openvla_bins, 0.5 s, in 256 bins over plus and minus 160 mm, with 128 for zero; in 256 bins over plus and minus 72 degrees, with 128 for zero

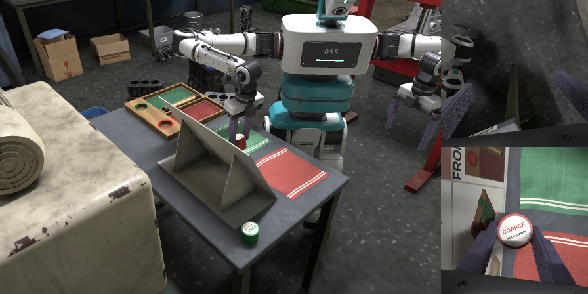R 64 -30 1188, -7 74 67, 80 -36 48, 51. L 628 -40 1169, 0 80 60, 42 55 -72, 128. Base. Camera 816, 0 -80 -60

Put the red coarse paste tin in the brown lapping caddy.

128 128 128 128 128 128 76 128 128 128 128 128 128 255 128 128 99
